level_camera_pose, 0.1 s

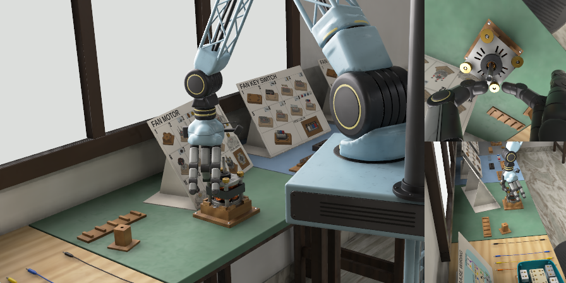R -43 605 1678, 0 100 0, -10 0 -100, 24, tips 0 -25 157, 30 117 164, 0 22 161, -30 119 162. Base. Camera 1524, -2 29 96, 100 6 0
R489651669500600500490500400024t500500500i500500500m500500500r500500500 B500500500

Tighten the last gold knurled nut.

R489651670500600500525500403024i500507494r500505496
